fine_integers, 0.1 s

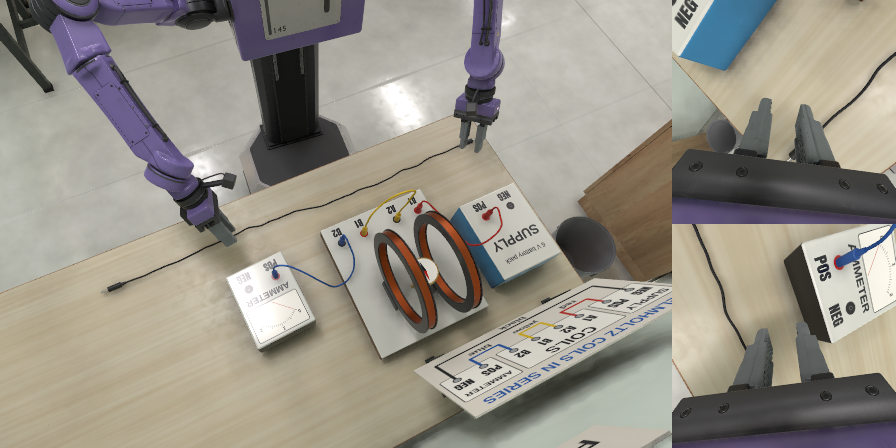R 565 -325 95, 45 29 -85, 89 -6 45, 28. L 522 316 80, 49 -10 -86, -73 -59 -35, 28. Base. Camera 975 -251 1059, -34 16 -93, 34 94 4
56499,-32541,9465,20429,20672,8190,2839,52190,31626,8038,-25729,13468,-7543,2837,0,0,0

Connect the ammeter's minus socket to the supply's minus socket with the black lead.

56650,-40006,10041,20460,21380,5558,2839,51308,32141,8912,-25306,15670,-5144,2837,-2,0,0
